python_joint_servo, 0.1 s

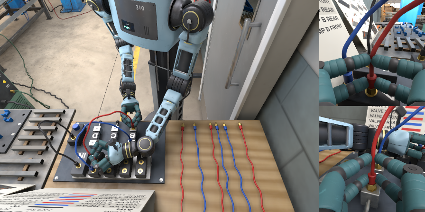R joints -24 2 -36 96 -33 16 105, 361 103 933, 73 68 0, 68 -73 8, 2, tips 18 -7 132, 19 11 131, -19 11 131, -19 -11 131. L joints 10 -4 5 71 90 -52 -11, 583 69 947, 67 -74 -3, -74 -67 -1, 0, tips 19 7 107, 19 -9 110, -19 -11 108, -19 10 108. Torso joints 806. Base. Camera 670 483 1591, -52 -38 -77, -53 84 -6
right.servo_j([-0.417, 0.032, -0.634, 1.670, -0.583, 0.271, 1.834])
right.gripper.move(0.002)
right.move_thumb(0.018, -0.007, 0.132)
right.move_index(0.019, 0.011, 0.131)
right.move_middle(-0.019, 0.011, 0.131)
right.move_ring(-0.019, -0.011, 0.131)
left.servo_j([0.167, -0.079, 0.089, 1.244, 1.569, -0.900, -0.198])
left.gripper.move(0.000)
left.move_thumb(0.019, 0.007, 0.107)
left.move_index(0.019, -0.009, 0.110)
left.move_middle(-0.019, -0.011, 0.108)
left.move_ring(-0.019, 0.010, 0.108)
torso.move(0.806)
base.move(0.000, 0.000, 0.000)

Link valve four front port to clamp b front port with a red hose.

right.servo_j([-0.409, 0.031, -0.631, 1.649, -0.580, 0.271, 1.836])
right.gripper.move(0.000)
right.move_thumb(0.018, 0.023, 0.112)
right.move_index(0.019, -0.029, 0.101)
right.move_middle(-0.019, -0.029, 0.101)
right.move_ring(-0.019, 0.027, 0.102)
left.servo_j([0.179, -0.083, 0.098, 1.204, 1.584, -0.907, -0.228])
left.move_thumb(0.019, -0.004, 0.098)
left.move_index(0.019, 0.011, 0.090)
left.move_middle(-0.019, 0.008, 0.091)
left.move_ring(-0.019, -0.007, 0.091)
torso.move(0.805)
